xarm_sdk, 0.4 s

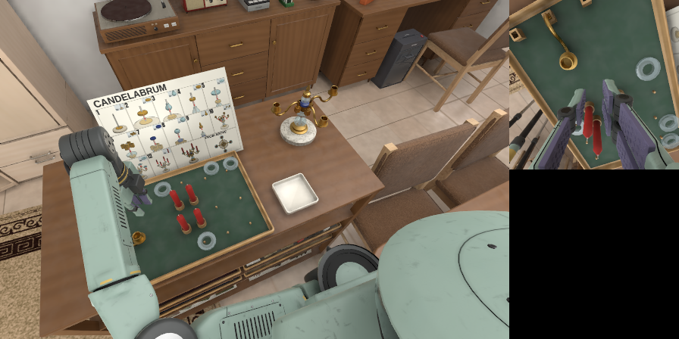R 574 390 154, 0 -1 -100, 94 -33 1, 22. Base. Camera 211 206 763, 52 -19 -83, -32 -95 2
arm.set_servo_cartesian([574.3, 390.0, 153.8, 179.6, 0.5, 70.8])
arm.set_gripper_position(154)
base.move(0.0, 0.0, 0.0)

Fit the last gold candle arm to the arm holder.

arm.set_servo_cartesian([543.6, 468.8, 135.2, 179.6, 0.1, 88.1])
